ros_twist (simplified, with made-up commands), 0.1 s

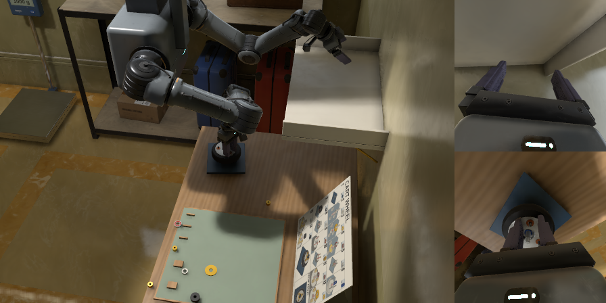R 257 29 78, 0 0 -100, -52 -85 0, 32. L 662 243 462, 59 38 -71, -22 92 31, 94. Base. Camera 529 -1406 1459, -14 71 -69, 98 18 -2

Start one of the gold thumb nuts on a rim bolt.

right_twist: {linear: {x: 0.011, y: -0.015, z: 0.095}, angular: {x: 0.01, y: -0.01, z: 0.13}}
right_gripper: {position: 0.032}
left_twist: {linear: {x: 0.000, y: 0.000, z: 0.000}, angular: {x: 0.00, y: 0.00, z: 0.00}}
left_gripper: {position: 0.094}
cmd_vel: {linear: {x: 0.000, y: 0.000}, angular: {z: 0.00}}
